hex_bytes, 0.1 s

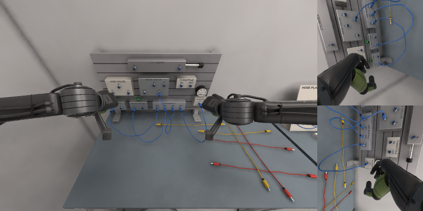R 264 346 362, 61 70 37, -54 3 84, 13, tips 17 27 106, 17 67 108, 6 44 74, -10 40 66, -21 39 60. L -242 311 339, -65 67 35, -58 -15 -80, 13, tips 18 -27 107, 17 -67 108, 6 -44 75, -10 -40 66, -21 -39 60. Base. Head 0 40. Camera 1439, 0 65 76, 100 0 0

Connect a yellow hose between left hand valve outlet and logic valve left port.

7D57AB88D869801888DD38008008008008008008008008008008008008008008008338077DE7B983E77EDC3800800800800800800800800800800800800800800800800800800800800
